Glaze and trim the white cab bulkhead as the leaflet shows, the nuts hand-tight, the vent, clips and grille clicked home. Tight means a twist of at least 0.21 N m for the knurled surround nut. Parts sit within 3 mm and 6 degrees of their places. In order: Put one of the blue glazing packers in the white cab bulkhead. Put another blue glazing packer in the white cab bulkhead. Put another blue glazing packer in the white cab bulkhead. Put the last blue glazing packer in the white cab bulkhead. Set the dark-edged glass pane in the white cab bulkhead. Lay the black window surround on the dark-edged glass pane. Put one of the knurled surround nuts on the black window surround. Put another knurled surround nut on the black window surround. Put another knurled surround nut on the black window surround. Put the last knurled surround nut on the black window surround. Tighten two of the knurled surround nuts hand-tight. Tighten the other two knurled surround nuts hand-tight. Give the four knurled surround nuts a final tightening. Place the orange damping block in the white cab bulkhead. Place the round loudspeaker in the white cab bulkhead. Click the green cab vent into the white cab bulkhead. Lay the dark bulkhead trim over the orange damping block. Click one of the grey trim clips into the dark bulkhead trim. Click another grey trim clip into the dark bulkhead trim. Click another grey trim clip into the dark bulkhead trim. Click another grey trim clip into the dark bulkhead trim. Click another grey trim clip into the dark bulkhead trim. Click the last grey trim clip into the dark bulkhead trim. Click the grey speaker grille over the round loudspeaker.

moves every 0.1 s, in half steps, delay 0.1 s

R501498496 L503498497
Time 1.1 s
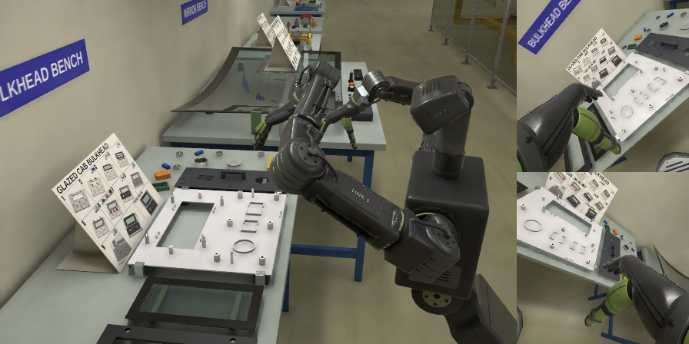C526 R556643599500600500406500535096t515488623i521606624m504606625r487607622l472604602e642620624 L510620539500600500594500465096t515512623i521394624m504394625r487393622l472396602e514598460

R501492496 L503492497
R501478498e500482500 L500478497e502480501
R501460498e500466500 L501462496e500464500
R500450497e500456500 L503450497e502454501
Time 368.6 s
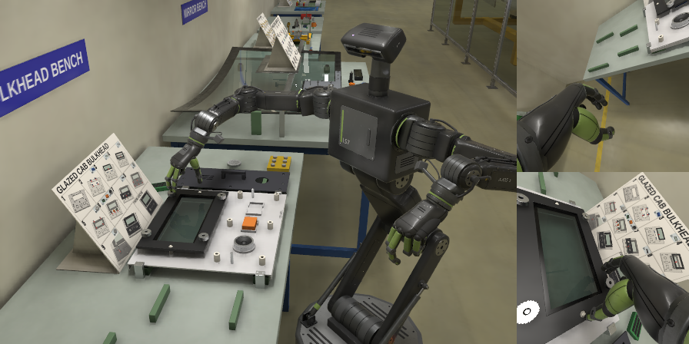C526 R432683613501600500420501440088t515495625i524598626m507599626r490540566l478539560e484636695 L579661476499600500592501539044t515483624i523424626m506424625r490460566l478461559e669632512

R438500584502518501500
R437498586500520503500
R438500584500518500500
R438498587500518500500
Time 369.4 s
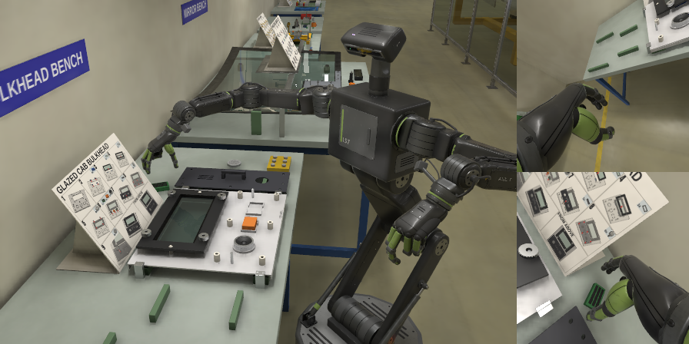C526 R404685649501600500406501466088t515495625i524598626m507599626r490540566l478539560e488635703 L579661476499600500592500539044t515483624i523424626m506424625r490460566l478461559e669631512

R477568536e497514492
R491566516
R498546506500502503500
R502524501
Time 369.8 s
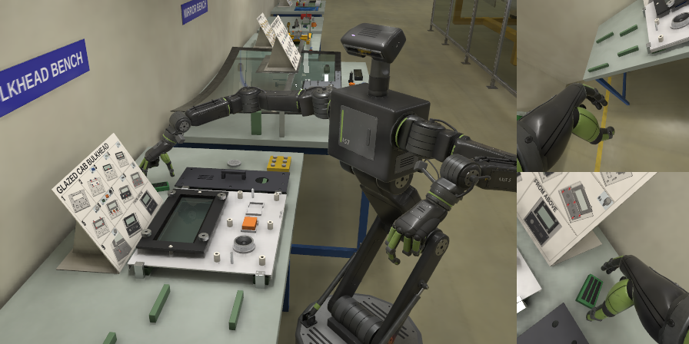C526 R399698656501600500405501469088t515495625i524598626m507598626r490540566l478539560e487638702 L578661476499600500592500539044t515483624i523424626m506424625r490460566l478461559e669632512

hold
hold
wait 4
R504496498
hold
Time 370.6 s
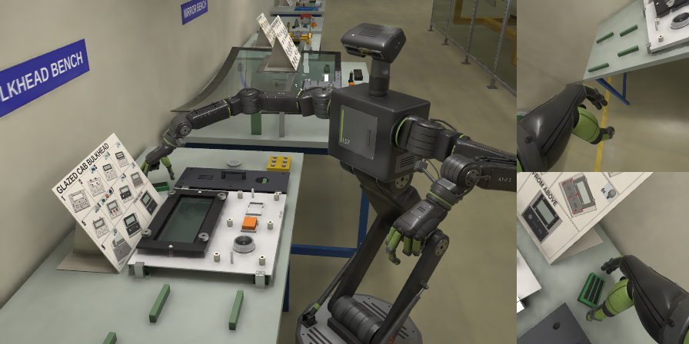C526 R399700656500600500405500470088t515495625i524598626m507598626r490540566l478539560e487639701 L579661476499600500592500539044t515483624i523424626m506424625r490460566l478461559e669632512

hold
R502498501
hold
R502500501
R500506500500498500500
R498514499
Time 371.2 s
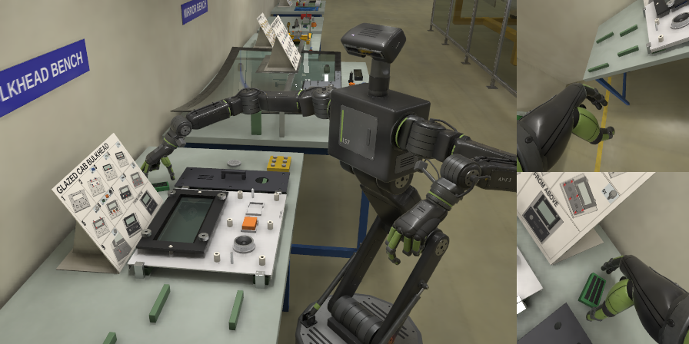C526 R400701656500600500405500470088t515495625i524598626m507598626r490540566l478539560e487639701 L579661476499600500592500539044t515483624i523424626m506424625r490460566l478461559e669632512

R498516499
R501514498
R501510498
R502508501
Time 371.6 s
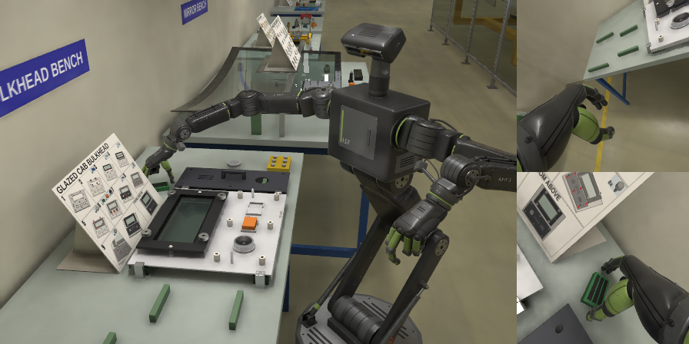C526 R399704655500600500405500469088t515495625i524598626m507598626r490540566l478539560e487640700 L578661476500600500592500539044t515483624i523424626m506424625r490460566l478461559e669632512

hold
hold
hold
Rt500510500i500491500m500490500
Rt500511500i500489500m500489500
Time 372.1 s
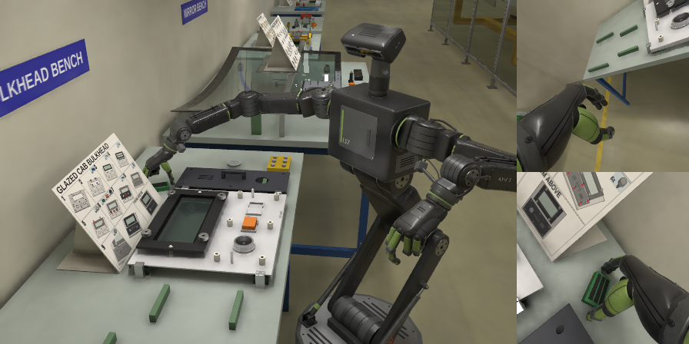C526 R399705655500600500405500469088t515495625i524598626m507598626r490540566l478539560e487641700 L579661476499600500592500539044t515483624i523424626m506424625r490460566l478461559e669632512

Rt500509499i500490499m500489499
Rt500509500i500490500m500490500
Rt500499500i500501500m500499500
Rt501508500i500498500m500498499l500500499
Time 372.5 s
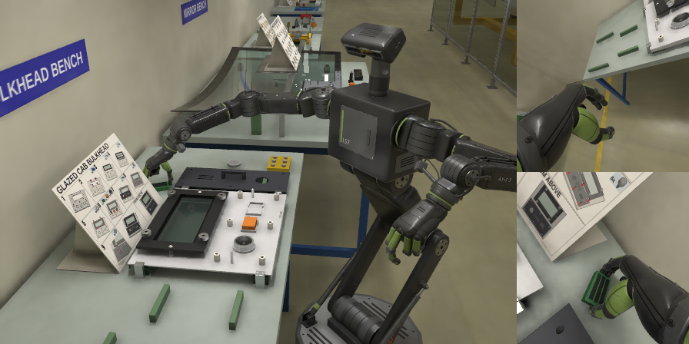C526 R399705656500600500405500469067t515505624i524586625m507586625r490540566l478539560e487641700 L579661476499600500592500539044t515483624i523424626m506424625r490460566l478461559e669632512

Rt501519500i499494500m500494499r500500497l501500497
Rt501525498i499489499m499489498
Rr500500497l501501497
Rt501524497i499487499m500487498r500500497l501500498
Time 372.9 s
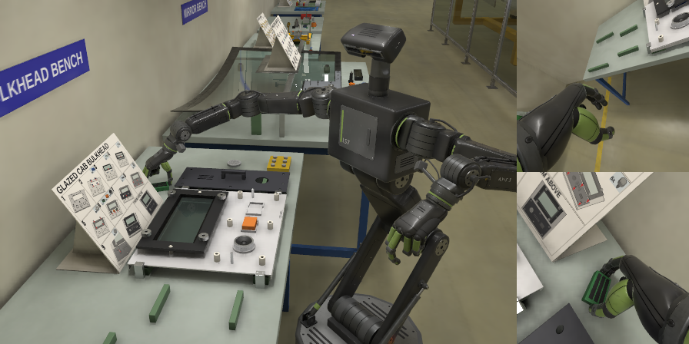C526 R399705656500600500405500469065t515507625i524587625m506587625r490540563l479539557e487641700 L579661476500600500592500539044t515483624i523424626m506424625r490460566l478461559e669632512

R503496500l500500498
R503492500r500500497l500500498
R502478501
R500456503r500501497l500501498
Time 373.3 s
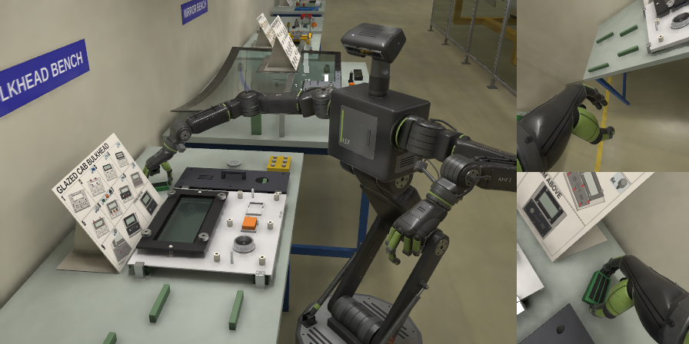C526 R399705655500600500405500469064t515507624i524586625m507586625r490540560l479540554e487641700 L578661476500600500592500539044t515483624i523424626m506424625r490460566l478461559e669632512

R504434498
R512414492
R527414484500496500500r500501498l500501498
R543436474500486500500
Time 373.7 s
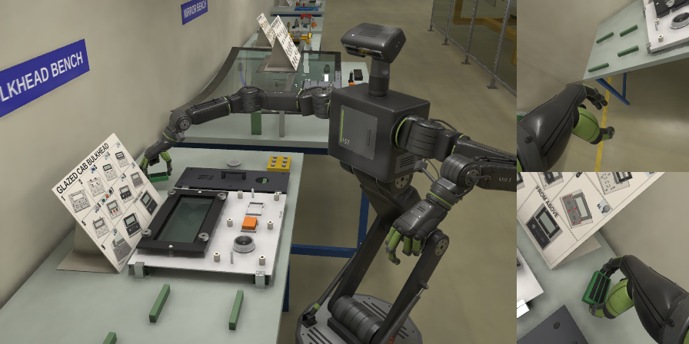C526 R400692655500600500405500469064t515507624i524586625m507586625r490541558l478541553e488637702 L578661476500600500592500539044t515483624i523424626m506424625r490460566l478461559e669632512

R560460464500478500500
R575482456500470500500r499502499
R584494451500468500500
R591500446500468497500e516492521
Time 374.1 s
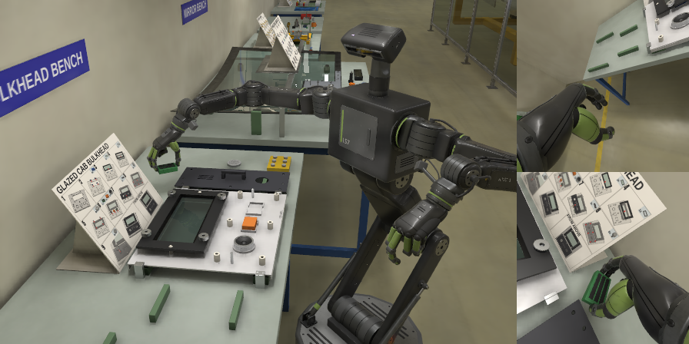C526 R412682647499600500411499455064t515507624i524586625m507586625r490542556l478542551e491634708 L579661476499600500592500539044t515483624i523424626m506424625r490460566l478461559e669632512

R594500443500468497500e514490520
R594500443498466499500
R595500445498466499500
R595496442498468499500
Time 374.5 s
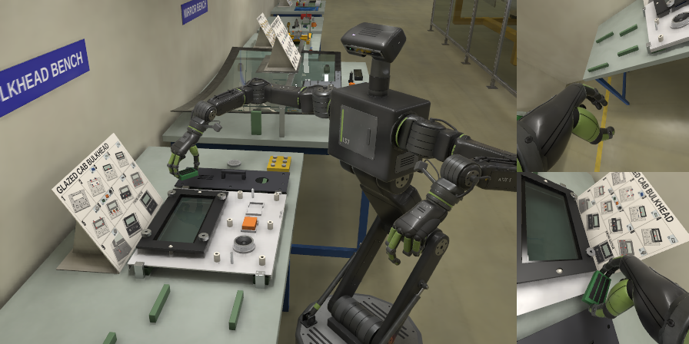C526 R432683635499600500425500434064t515507624i524586625m507586625r490543556l478542551e495633713 L579662476500600500592500539044t515483624i523424626m506424625r490460566l478461559e669631512

R595498442500468500500
R592496442500468500500
R592496442500468497500
R591498443500468497500
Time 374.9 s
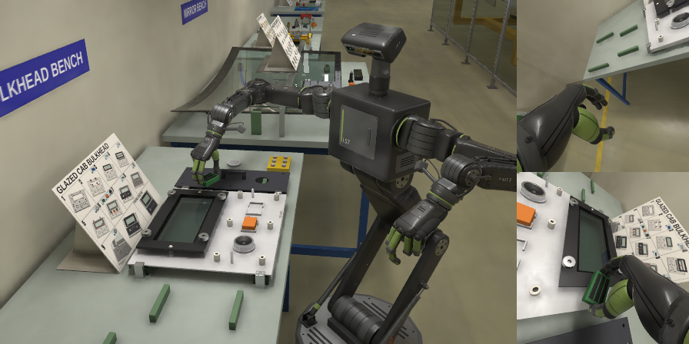C526 R453682622499600500443500418064t515507624i524586625m507586625r490543556l478542551e495633713 L579661476499600500592501539044t515483624i523424626m506424625r490460566l478461559e669631512

R591500443498468499500
R589500445500468500500e478498468
R589498445500468500500e476500466
R585498447498468499500
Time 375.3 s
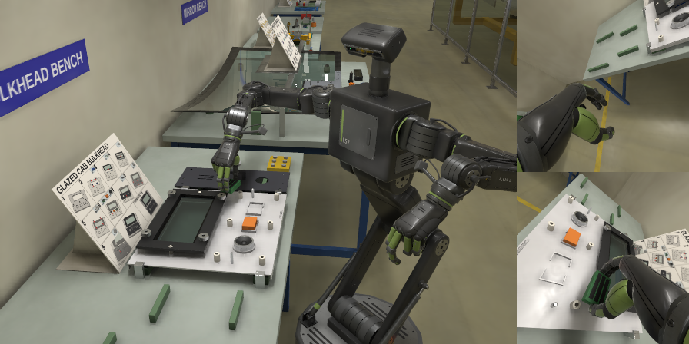C526 R473682609499600500464500407064t515507624i524586625m507586625r490543556l478542551e491634707 L579661476499600500592501539044t515483624i523424626m506424625r490460566l478461559e669631512

R576510455500472497500
R558528466500480500500
R541542477500488500500
R519542490
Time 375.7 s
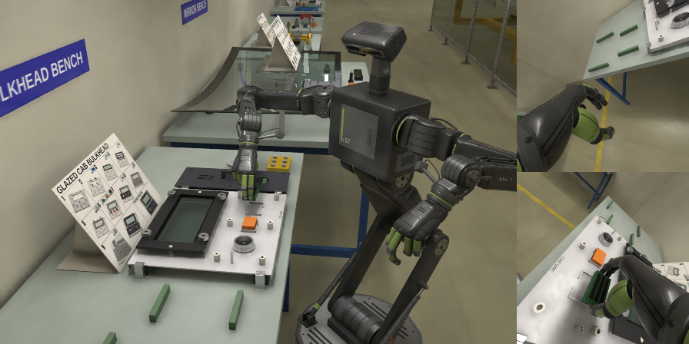C526 R489685599499600500484500401064t515507624i524586625m507586625r490543556l478542551e486637699 L579662476499600500592500539044t515483624i523424626m506424625r490460566l478461559e670631512

R505532497
R502514501
hold
R500498503
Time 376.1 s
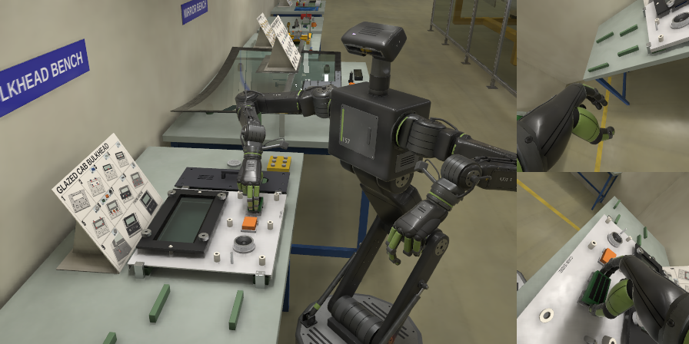C526 R491692597500600500486500401064t515507624i524586625m507586625r490543556l478542551e485640696 L579662476499600500592500539044t515483624i523424626m506424625r490460566l478461559e670631512

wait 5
Rt500523498i500488500
R499498504
hold
hold
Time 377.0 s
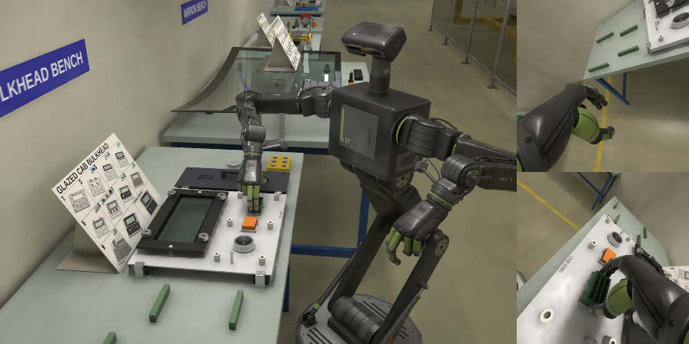C526 R491692597500600500486500401064t514507624i524586625m507586625r490543556l478542551e485640697 L579662476499600500592501539044t515483624i523424626m506424625r490460566l478461559e670631512

hold
R499500502
R497500503
R497500503
R500502503
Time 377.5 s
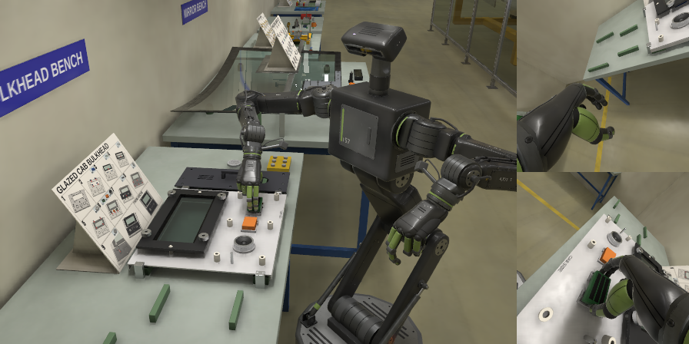C526 R491692597500600500486500401064t514507624i524586625m507586625r490543556l478542551e485640697 L579662476499600500592501539044t515483624i523424626m506424625r490460566l478461559e670631512

R502504504t502524498
R502506504
R502504501
R503502500
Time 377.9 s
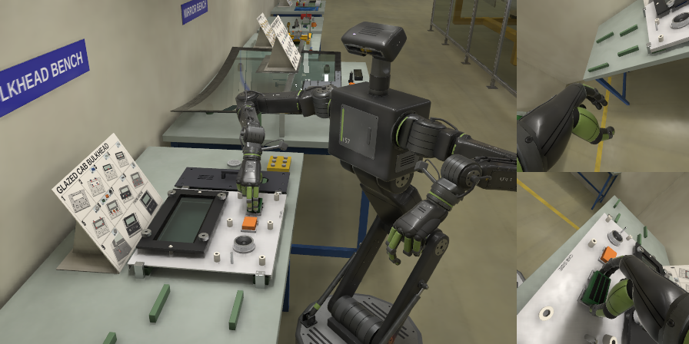C526 R491694598500600500486500401064t514507624i524586625m507586625r490543556l478542551e486640697 L579662476499600500592501539044t515483624i523424626m506424625r490460566l478461559e670631512

hold
R502502504
R502502507
R498502509t504524498m499487499
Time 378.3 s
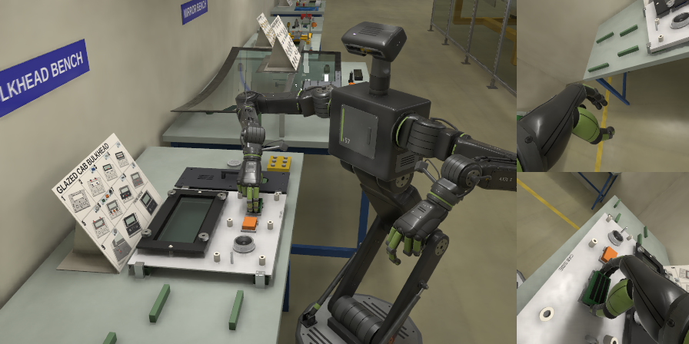C526 R491694597500600500486500401064t514507624i524586625m507586625r490543556l478542551e486641697 L579662476499600500592501539044t515483624i523424626m506424625r490460566l478461559e670631512

R495504506
R494504500
R497504497
R501504498
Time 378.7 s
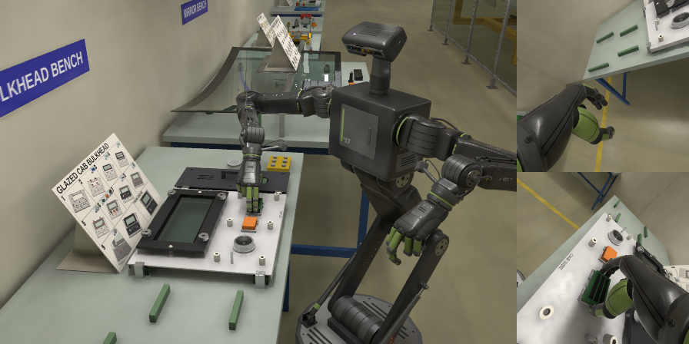C526 R490694598500600501486501401064t516506624i524586626m507586626r490543556l478542551e486641697 L579662476499600500592501539044t515483624i523424626m506424625r490460566l478461559e670631512

R503506500
R502510501
R500514503
R500498503
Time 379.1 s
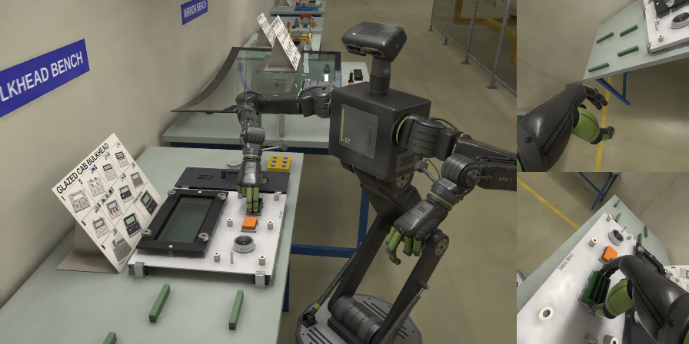C526 R491694597500600501486501401064t516506624i524586626m507586626r490543556l478542551e485641697 L579661476499600500592501539044t515483624i523424626m506424625r490460566l478461559e670631512

hold
Rt501525498m499489498
hold
hold
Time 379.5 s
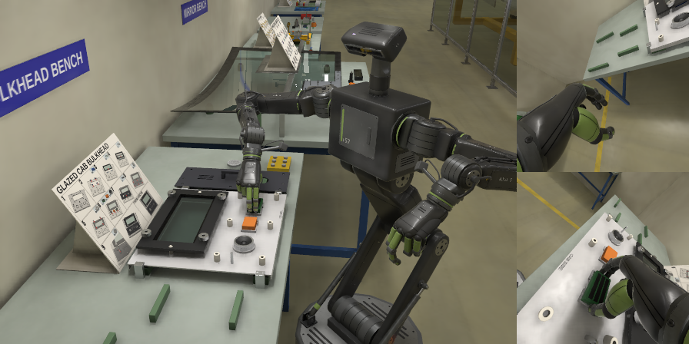C526 R491694597500600501486501401064t516506624i524586626m506586626r490543556l478542551e485641697 L579662476499600500592500539044t515483624i523424626m506424625r490460566l478461559e670631512

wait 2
R500498503t499525498
hold
R500496503
hold
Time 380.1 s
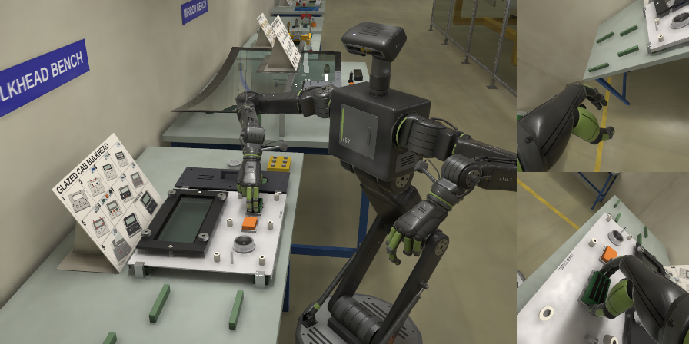C526 R491694598500600501486501401064t515506625i524586626m506586626r490543556l478542551e486641697 L579662476499600500592501539044t515483624i523424626m506424625r490460566l478461559e670631512

hold
hold
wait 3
R501498498500502500500
hold
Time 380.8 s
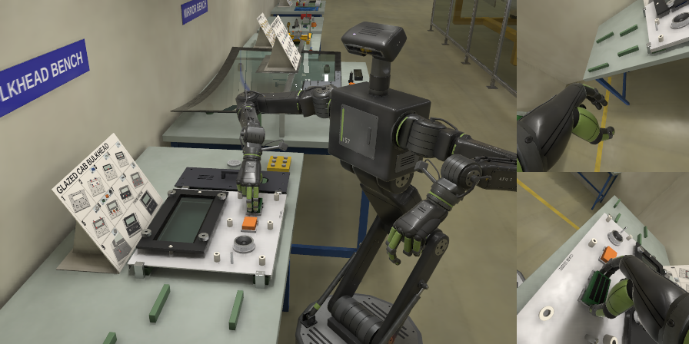C526 R491694598500600500486500401064t514506625i524586626m506586626r490543556l478542551e486641697 L579662476499600500592501539044t515483624i523424626m506424625r490460566l478461559e670631512

R501500498500502500500
R500502503t502524498i498488500m500488498
R501502508
R499500507
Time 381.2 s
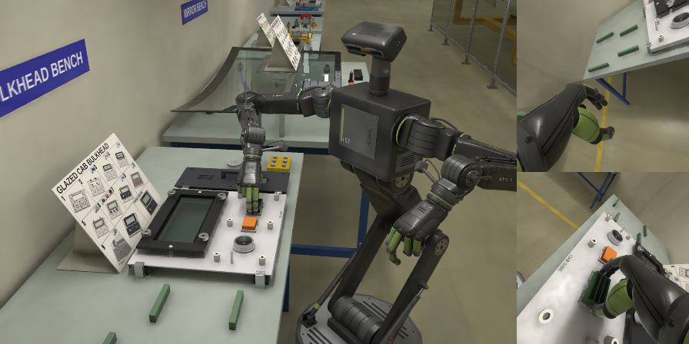C526 R491694597500600501484500401064t514507625i524586626m506586626r490543556l478542551e485641697 L579662476499600500592500539044t515483624i523424626m506424625r490460566l478461559e670631512

R495500503
R494500500
R500500497
hold
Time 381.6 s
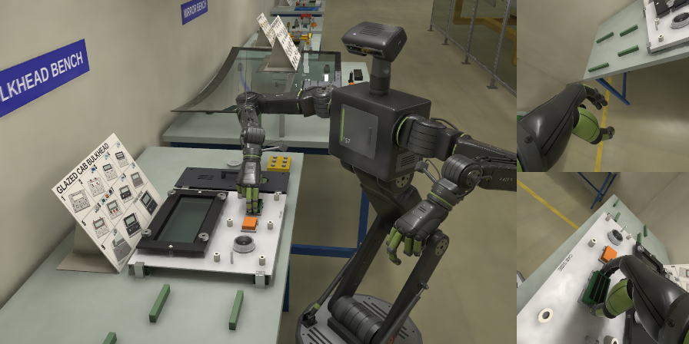C526 R491694597500600501485501401064t515507625i524586626m507586626r490543556l478542551e485641697 L579662476499600500592501539044t515483624i523424626m506424625r490460566l478461559e670631512

R503500500
R503500503
R500500506
R498502506
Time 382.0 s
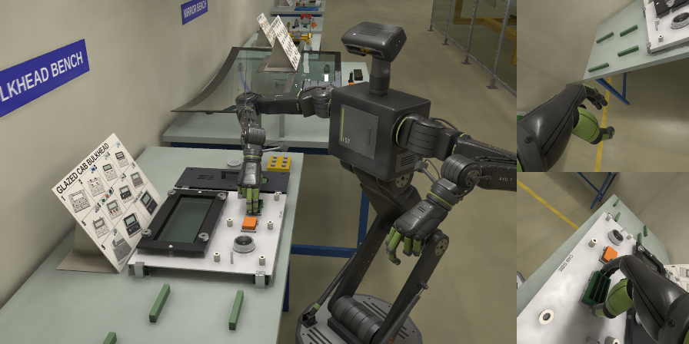C526 R491695597500600501484501401064t515507625i523586626m506586626r490543556l478542551e485641696 L579662476499600500592500539044t515483624i523424626m506424625r490460566l478461559e670631512

R499504504
R499506502
R499508502
R500508503
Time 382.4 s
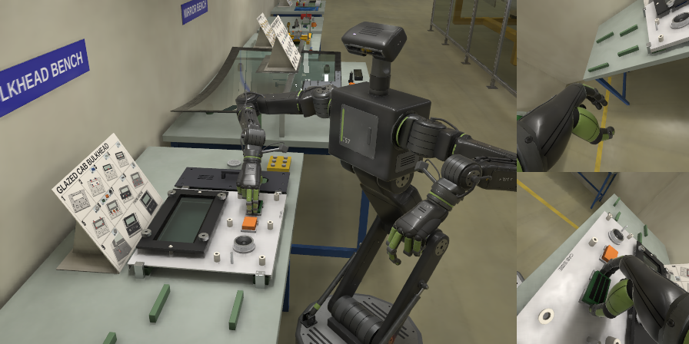C526 R491696597500600500485500401064t515507625i523586626m506586626r490543556l478542551e486642697 L579662476499600500592501539044t515483624i523424626m506424625r490460566l478461559e670631512

hold
hold
R499504504t500518499i500491500m500491499 L478488510
Rt500506500i500497500m500497500 L455478519500498500500
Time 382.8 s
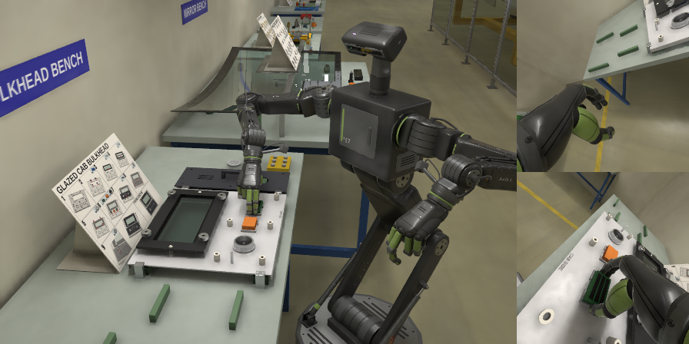C526 R491696597499600500485500401064t515507625i523586626m506586625r490543556l478542551e486642697 L579661476499600500592501539044t515483624i523424626m506424625r490460566l478461559e670631512

R497502503t500499500i500501500m500501500 L436480529500488500500
Rt500497500i500503500m500503500 L422488536500476500500
R499498504t500495500i500505500m500505500 L408494542498472499500
R500490503500500500500t500494500i500508500m500508500r500498504l500499504 L400498546498474499500
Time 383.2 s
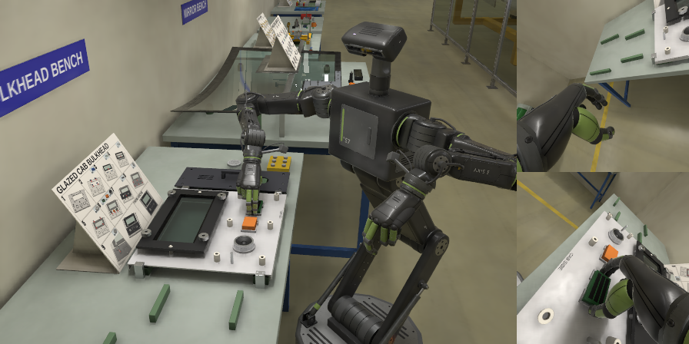C526 R490696597500600500484500401070t515504625i524589626m507589625r490543556l478542551e486642697 L563658482499600500587500550044t515483624i523424626m506424625r490460566l478461559e661628505

R502466501t500496500i500507500r500499504l500499503 L397500546500474500500
R502442501i500502500m500503500r500498507l501498506 L403500543500474500500
R502416501r500499504l501499503 L401498544499476502500e380472471
R502398501m500499500r500500503l500500503 L403496546499476502500e377472481
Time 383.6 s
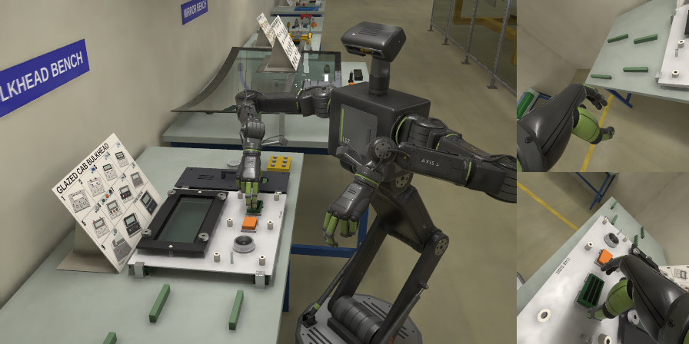C526 R490687597500600500484500401081t515499625i524595626m507595625r490541562l478540556e485640697 L541659492500600500576500566044t515483624i523424626m506424625r490460566l478461559e638624495

R499388507r500500502l500500502 L401494547499474502500e372478490
R491392516500502500500r500500502 L403500548502474501500e368480503
R479414537500512500500r500500502 L410508547500474500500
R470442559498520499500r500500502l501500501 L418520540500476500500
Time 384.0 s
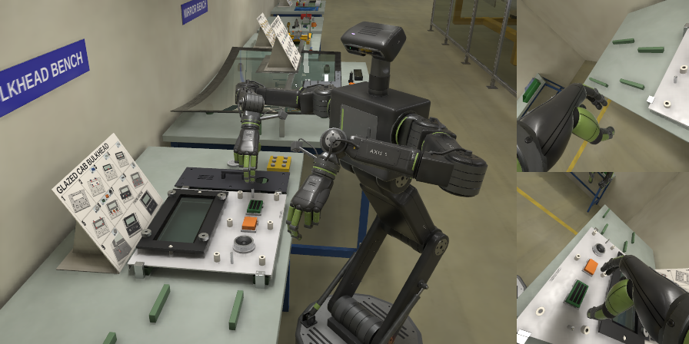C526 R489664599499600500483500402081t515499625i524594626m507595625r490541564l478539558e485631697 L519659502500600500561500579044t515483624i523424626m506424625r490460566l478461559e610618493

R462466581498528499500 L440552530500484500500
R456484594501532498500r500499501 L462580517499494502500
R452496596501534498500 L485586508
R450500595500534500500 L500572500
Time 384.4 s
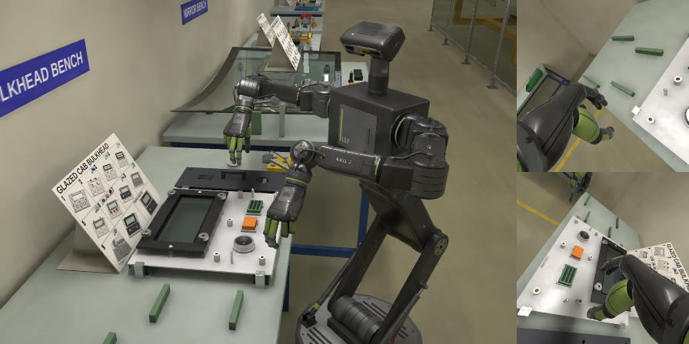C526 R479658618500600500462500408081t515499625i524594626m507595625r490540566l479539559e494628712 L507672507500600500553500585044t515483624i523424626m506424625r490460566l478461559e592622496

R449500596502532501500 L504540498e501516498
R448498598502532501500
R451498597500532500500e562496545 L503498500
R455500596500532500500e555502540
